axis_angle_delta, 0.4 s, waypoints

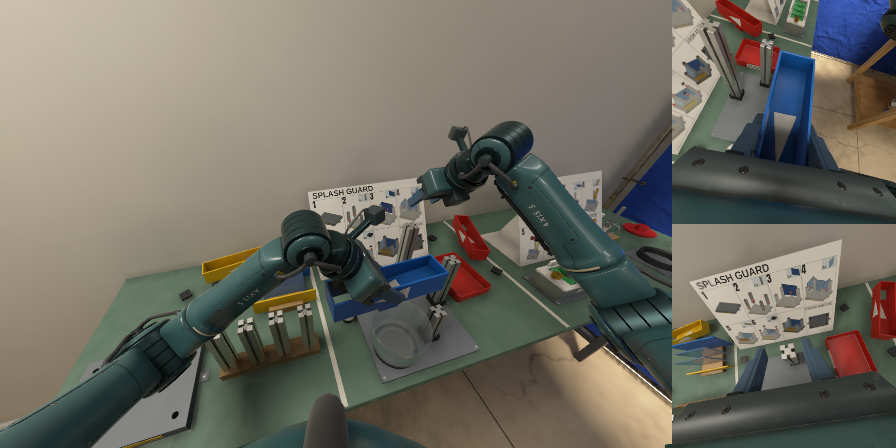R 575 -224 342, 62 16 -77, 24 -97 0, 48. L 391 -110 267, 20 -68 -71, -96 -28 1, 54. Base. Camera 117 -3 605, 81 -2 -58, -3 -100 0

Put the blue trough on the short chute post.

right position: 0.0 0.0 0.0; rotation: 0.73 -0.47 0.49 0.1
left position: -4.5 -15.2 -5.1; rotation: -0.11 -0.07 -0.99 1.2; gripper: 4.4
base: 0.0 0.0 0.0
